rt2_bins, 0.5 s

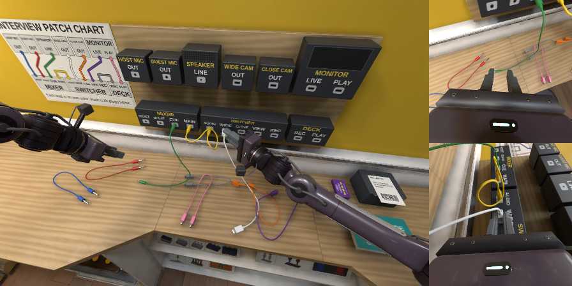R 615 -66 235, 78 62 0, 0 0 100, 11. L 550 293 226, 47 -33 -82, -57 -82 0, 28. Base. Head -2 44. Camera 136 -3 658, 72 -3 -70, -4 -100 0

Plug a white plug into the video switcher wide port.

0 126 127 130 128 127 127 254 128 128 128 128 128 128 190 128 128 128 128 128
